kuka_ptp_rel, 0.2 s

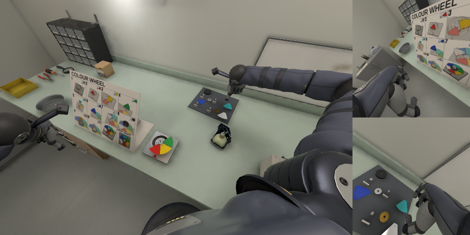R joints 98 77 -113 100 50 -71 90, 513 -528 121, -1 -1 -100, 55 -83 0, 30, tips 16 16 107, 16 79 108, 6 43 74, -10 40 66, -22 39 59. L joints 52 53 -49 122 39 -99 69, 519 259 179, 0 0 -100, -94 -34 0, 30, tips 16 -16 107, 16 -78 107, 6 -43 74, -10 -40 66, -21 -39 60. Torso joints 696. Head -24 50. Camera 120 -31 603, 59 -26 -77, -41 -91 0

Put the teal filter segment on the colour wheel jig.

R: PTP_REL {A1 -4.72, A2 -4.43, A3 -0.33, A4 -7.91, A5 0.73, A6 0.24, A7 8.53}
R: GRIP(29.9)
L: PTP_REL {A1 -0.04, A2 0.08, A3 0.04, A4 0.07, A5 0.03, A6 0.04, A7 0.02}
L: GRIP(30.5)
